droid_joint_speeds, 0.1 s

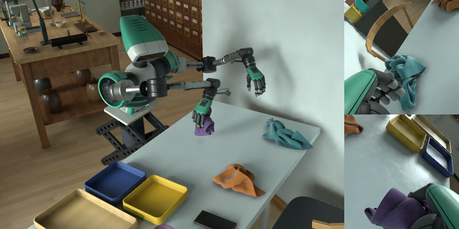R joints 121 1 -108 79 -81 113 -18, 504 -5 103, 0 0 -100, -1 -100 0, 11, tips 16 40 121, 21 65 124, 4 67 125, -12 64 121, -28 66 109. L joints 76 59 -35 89 80 -82 -10, 613 328 186, 1 0 -100, -86 50 -1, 60, tips 15 -9 124, 21 -84 125, 4 -84 125, -13 -84 122, -27 -87 110. Torso joints 143. Base. Camera 1414 -1425 1075, -55 69 -47, 80 59 -6

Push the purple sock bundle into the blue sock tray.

[0.26, 0.32, -0.26, 0.54, 0.16, -0.28, 0.01, 1.00, -0.002, 0.013, 0.009, 0.000, 0.000, 0.000, 0.000, 0.000, 0.000, 0.000, -0.010, 0.000, 0.000, 0.000, 0.000, -0.14, 0.03, -0.02, 0.04, 0.00, 0.10, 0.00, 0.38, 0.000, 0.000, 0.000, 0.000, 0.000, 0.000, 0.000, 0.000, 0.000, 0.000, 0.000, 0.000, 0.000, 0.000, 0.000, 0.035, 0.000, 0.000, 0.00]
